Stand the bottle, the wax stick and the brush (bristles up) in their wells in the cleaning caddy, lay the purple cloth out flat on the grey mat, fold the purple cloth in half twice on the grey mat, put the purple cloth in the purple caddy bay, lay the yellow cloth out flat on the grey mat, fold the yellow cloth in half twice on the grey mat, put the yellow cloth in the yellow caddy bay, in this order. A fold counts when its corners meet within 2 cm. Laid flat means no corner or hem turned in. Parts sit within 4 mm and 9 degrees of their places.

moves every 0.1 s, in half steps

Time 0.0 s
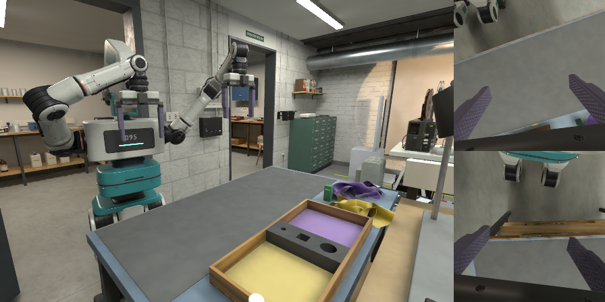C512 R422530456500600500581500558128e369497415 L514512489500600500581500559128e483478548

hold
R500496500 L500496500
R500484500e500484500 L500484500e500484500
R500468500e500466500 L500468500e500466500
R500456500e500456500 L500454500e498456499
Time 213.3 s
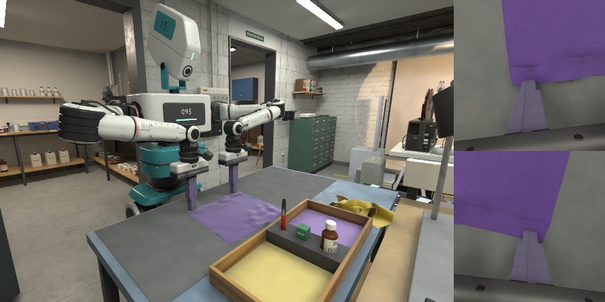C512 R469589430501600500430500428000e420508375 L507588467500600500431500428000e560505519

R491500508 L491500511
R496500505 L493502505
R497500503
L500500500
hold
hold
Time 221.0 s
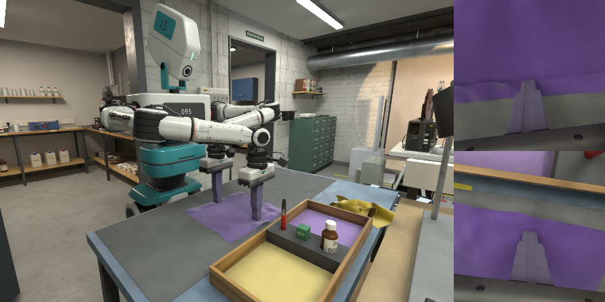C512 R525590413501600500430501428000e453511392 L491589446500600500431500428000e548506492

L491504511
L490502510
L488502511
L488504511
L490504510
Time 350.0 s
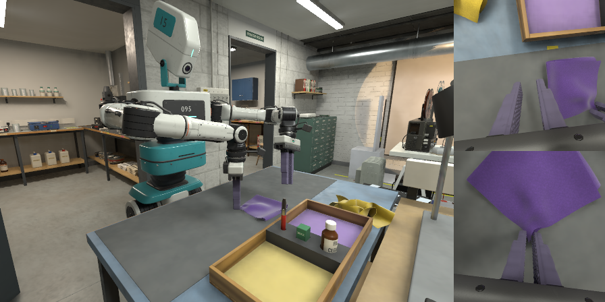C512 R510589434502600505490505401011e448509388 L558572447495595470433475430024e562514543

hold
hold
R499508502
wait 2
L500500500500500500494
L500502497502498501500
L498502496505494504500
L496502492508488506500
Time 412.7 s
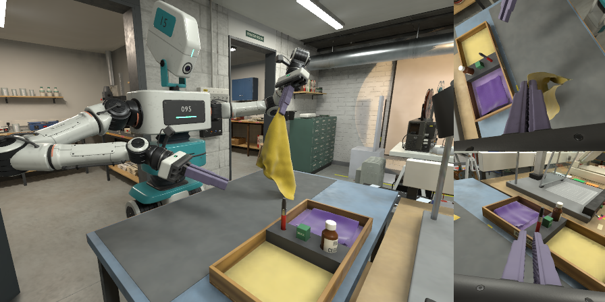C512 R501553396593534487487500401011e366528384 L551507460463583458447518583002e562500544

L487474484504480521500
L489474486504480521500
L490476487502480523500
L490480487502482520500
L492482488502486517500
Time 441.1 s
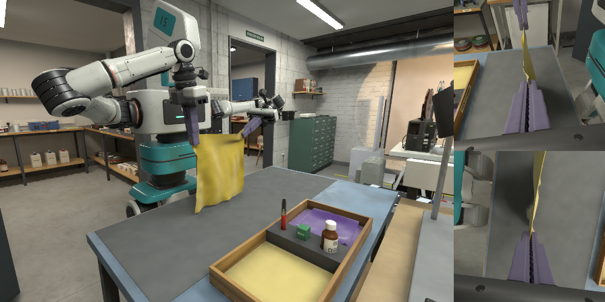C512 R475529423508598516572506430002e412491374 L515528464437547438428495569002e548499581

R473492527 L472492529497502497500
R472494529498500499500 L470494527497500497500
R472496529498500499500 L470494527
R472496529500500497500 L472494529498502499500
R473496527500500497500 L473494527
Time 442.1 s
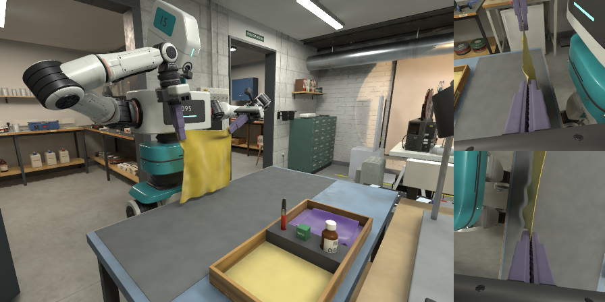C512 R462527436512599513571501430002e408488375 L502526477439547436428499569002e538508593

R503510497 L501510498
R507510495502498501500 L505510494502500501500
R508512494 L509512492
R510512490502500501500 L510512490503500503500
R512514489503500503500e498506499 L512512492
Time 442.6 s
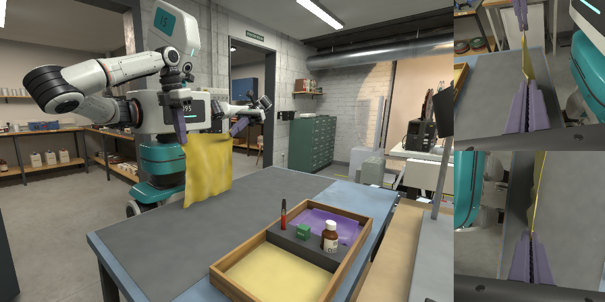C512 R464530434510598514572502430002e408490374 L504529475438547437428497569002e539507592

R513516487502500504500 L513516490502500501500
R513516487 L514518489503500503500
R514518486502500501500 L515520484
R517518483503500503500 L517520483503500503500
R518520481503500503500 L518520481
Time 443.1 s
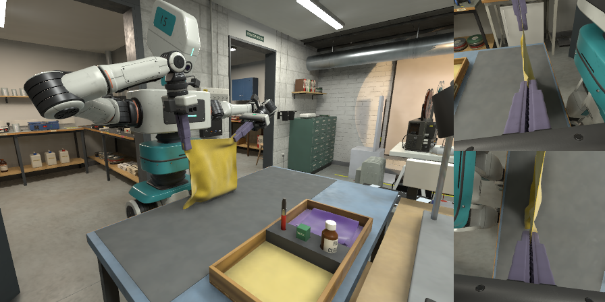C512 R468535431508598516572506430002e409494373 L507533472437547438428495569002e543504587

R520520482503500503500 L520520482503498503500
R517518485 L515520484
R513514487502500501500 L513516487502500501500
R509510489 L509510492
R505506494 L504506495
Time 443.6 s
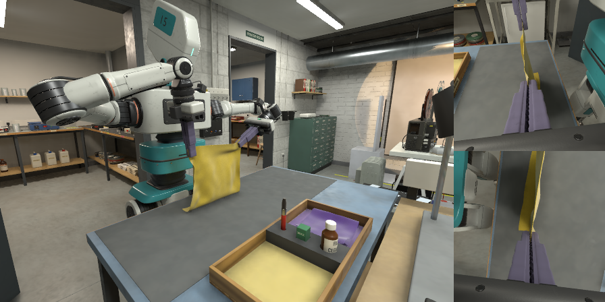C512 R472539427506598518571509431002e410497373 L512538468436547439428492569002e547502583

L501502498
hold
hold
L500500500502500501500
hold
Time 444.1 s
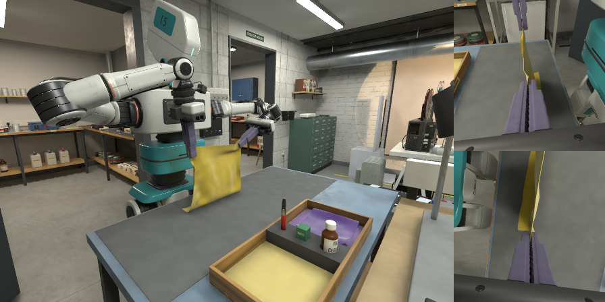C512 R472540426506598518571509431002e410497373 L512538467436547439428491569002e547502583

R503502497 L503502500
R507506495502500501500 L505504497
R509512492 L510512490
R513518484502500501500 L515520484503500500500
R519524480502500501500 L520526478504500501500
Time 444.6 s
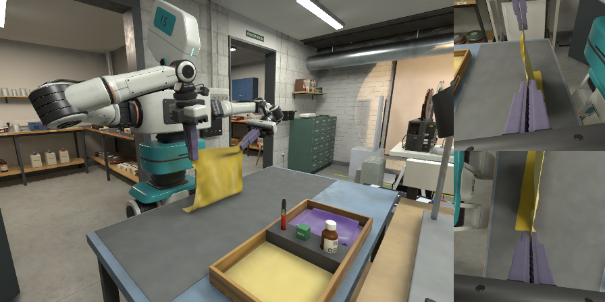C512 R474542424505598519571510431002e410499373 L514541465436547440428490569002e549501580

R523530475503500503500 L526530475504500501500
R527532473502500504500 L529532474504500501500
R527532473503500503500 L530532473504500501500e520506462
R527532473503500503500e512514502 L530532473504500501500
R528532471 L527532473504500501500e519510461
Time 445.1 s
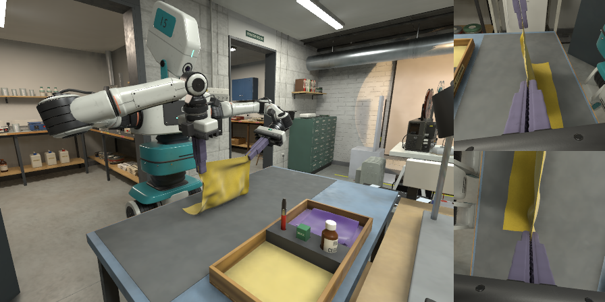C512 R481551417501597523571515431002e413504373 L522550458435549442429486569002e555501569

R527530473502500501500 L529532474504500501500
R525532476503500503500 L526534477504500501500
R525532476 L526530477506498499500e512516469
R523532478502500501500 L525528476506498499500
R523530478503500503500 L522530479506500499500e510522469
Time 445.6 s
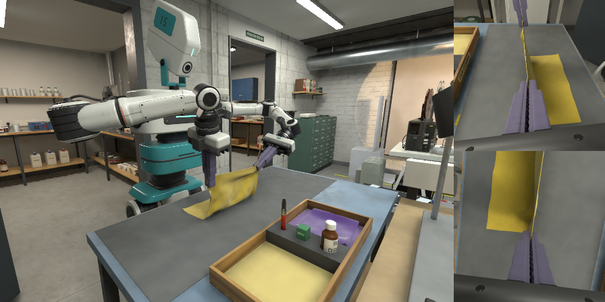C512 R489560410500597525571518431002e417508374 L529558451434551444429482568002e559504559

R523530478 L521530481506500499500
R522528479500500503500e507510503 L522530479506500499500e507522469
R521526481500500503500 L522526479504500498500
R522530479502500504500 L522530479506500499500e505524468
R520532478503500503500 L522530479506500499500
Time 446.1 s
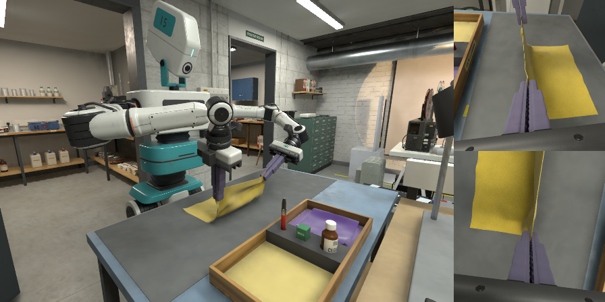C512 R495568404496596527570522432002e423511376 L535566445434554447429479567002e561511550

R520528478 L519528480506502499500
R518524481502500501500 L517524483506502499500e501522470
R515524484503500503500 L515524484506500499500
R516524487503500503500 L516526487506500499500
R516524487 L516522487507500498500
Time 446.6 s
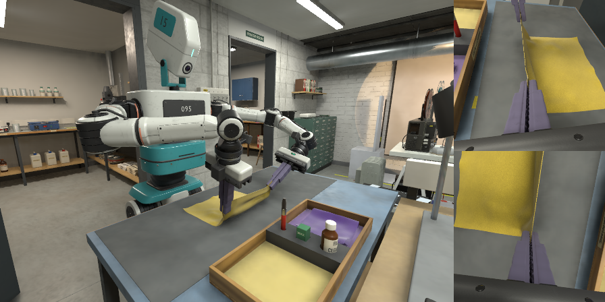C512 R500576399494595530570525433002e429514378 L540574441433556451430475567002e561516542

R514522486500500503500 L516522487507500498500
R513520487 L513520487506502499500
R513518490502500501500 L510518488506502499500
R509514492 L508514491504500498500
R504508495502500501500 L505510497
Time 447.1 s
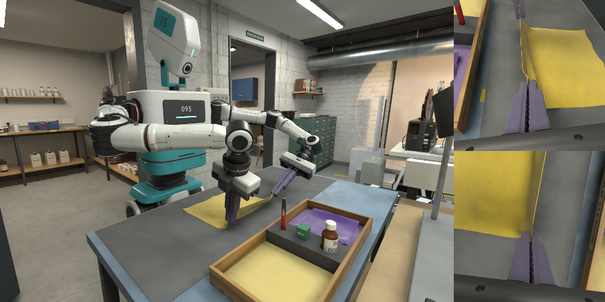C512 R503581396493595531569527433002e433516380 L543579437433559455430473566002e561517534

R503504497 L504504498
hold
L500500500
hold
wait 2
L501502498
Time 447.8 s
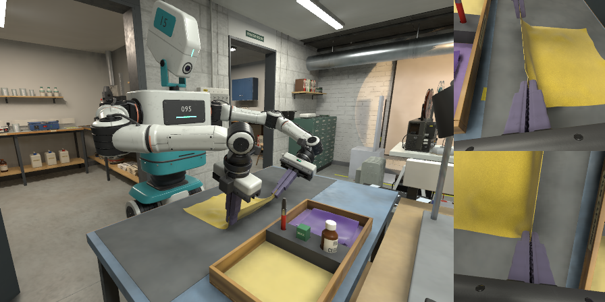C512 R504581396492595531569528433002e434517381 L543579437434559455430473566002e561518534

R501502498 L503504497503500500500
R504506495502500501500 L504506495
R505510494 L507508495503502500500
R506512492503500503500 L508512494504502501500
R508512491 L508512494
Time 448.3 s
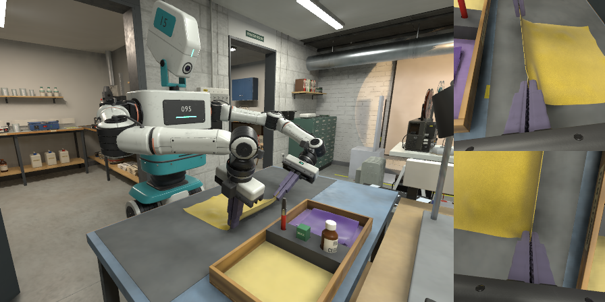C512 R505584394491594533568530434002e436517382 L545582435433560457431470566002e561519530

R508512491 L508512494504500498500e497514485
R508510494500500503500 L506510492504500498500
R505506494 L504510495503500500500
R503504497 L505506497
hold
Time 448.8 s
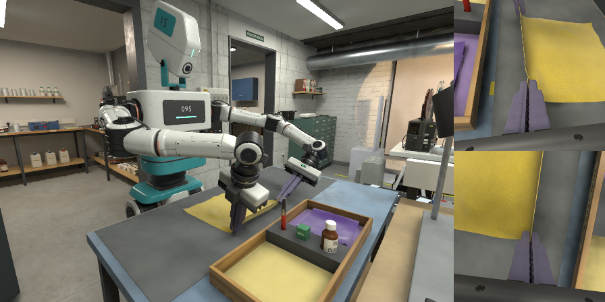C512 R506586393490594534568531434002e440518384 L546584434433561458431469566002e560521526

hold
hold
R501500498500500500518 L502500501502500501518
hold
hold
hold
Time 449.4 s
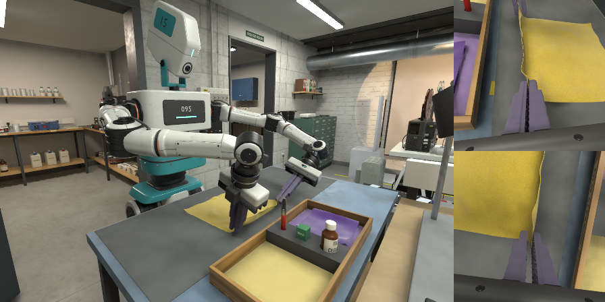C512 R506586393490594533568531434019e440518384 L546584434433561459431469565004e560521526

hold
hold
L501500498
hold
R503498497 L504498498
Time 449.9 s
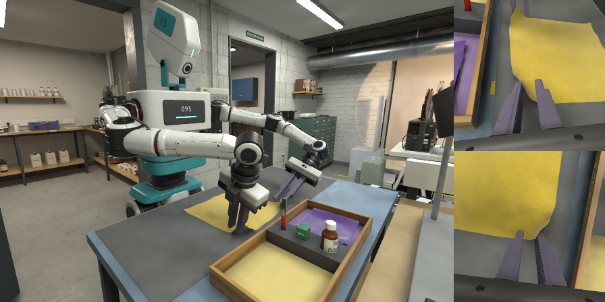C512 R506586393490594533568531434020e440518384 L547584434433561459431469565020e560521526

R503498493 L510498498
R504496488 L514496496
R505496481 L518494497
R506494479 L521492496
R506492479 L524490496498500499500
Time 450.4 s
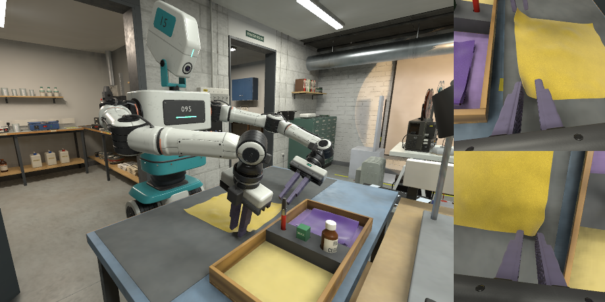C512 R508584389490594534568531434020e442517385 L551583433433561459431469565020e559521523

R501488483498500499500 L523486500501502496500
R494482485497500497500 L519482505502502491500
R486474489497500495500 L515474510503502487500
R482468493495500493500 L514468514504504485500
R483466496492500494500 L513464516505504484500
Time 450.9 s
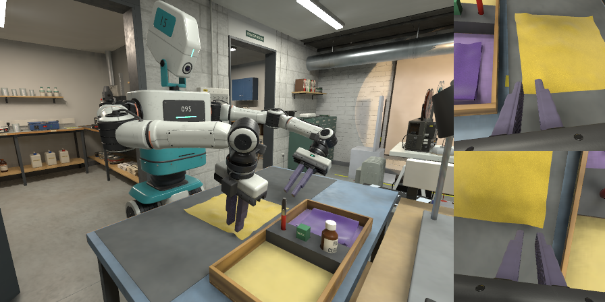C512 R505578385494595530569526433020e437514382 L556575435438569462430474567020e560516524

R484468495494500495500 L511466514505504484500
R487474494497500495500 L511472512503504487500
R490484497498500496500 L506482508502502491500
R493492499498500499500 L503490505
hold
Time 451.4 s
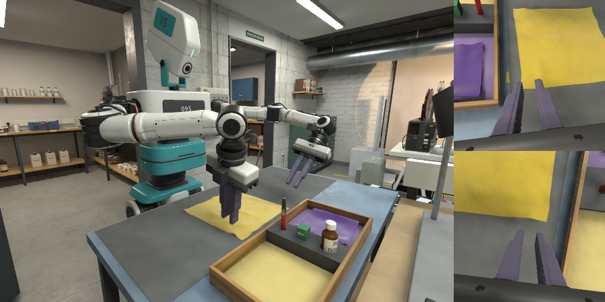C512 R502573384497596527570521432020e430512378 L558570438445575465429479567020e562510527

hold
hold
hold
R500500500500500500526 L499500502500504497526
R500500503 L497502503498508496500
R498500506498500499500 L495502503495514493500
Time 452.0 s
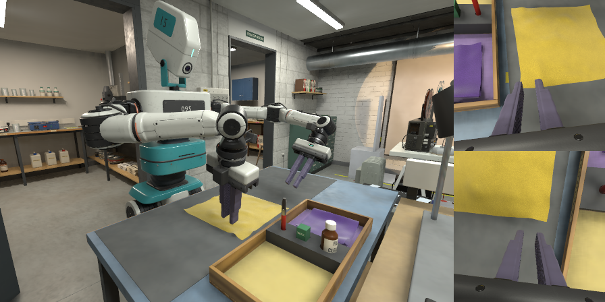C512 R502573384497596527570521432020e430512378 L558570438445576466430480569020e561509527

R497500507496500499500 L492502506493522489500
R495502509496500499500 L491502508491528485500
R495502509496500499500 L488500508491530482500e501486496
R496504512496500499500 L488502508491532482500
R496502512497500497500 L490502510493532484500
